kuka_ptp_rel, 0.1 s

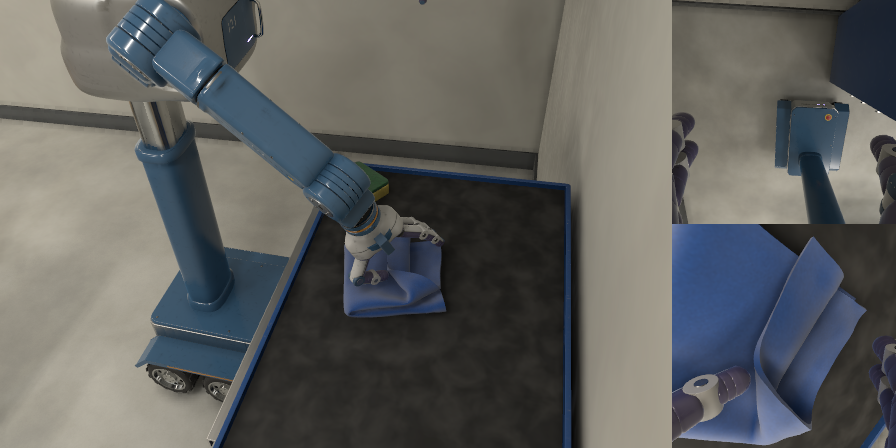R joints 136 44 78 -7 -43 -76, 612 -446 42, 30 30 -90, 64 64 43, 88, tips 0 -31 129, 12 74 147, -12 74 147. L joints 159 0 90 0 -69 90, 546 225 246, 0 0 -100, 0 -100 0, 126, tips 0 75 145, 12 -74 147, -12 -74 147. Torso joints 779. Camera 756 -1120 766, -25 70 -67, 96 27 -8

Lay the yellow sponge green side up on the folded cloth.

R: PTP_REL {A1 -0.53, A2 -0.99, A3 -0.20, A4 1.20, A5 0.19, A6 -0.19}
R: GRIP(87.5)
L: PTP_REL {A1 0.06, A2 -0.06, A3 0.05, A4 0.04, A5 0.01, A6 0.00}
